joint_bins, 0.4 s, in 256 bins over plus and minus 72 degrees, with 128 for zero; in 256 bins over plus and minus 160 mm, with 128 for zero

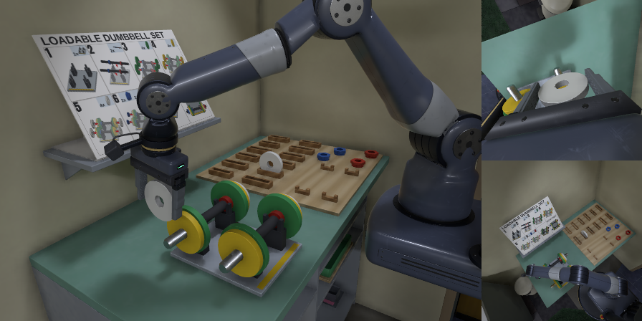R joints -43 52 56 -7 66 -43, 512 388 190, 17 0 -99, 99 -2 17, 89. Torso joints 550. Base. Camera 28 791 517, 53 -76 -37, -83 -56 -3

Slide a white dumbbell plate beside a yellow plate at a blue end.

125 139 121 127 124 132 184 128 128 128 128
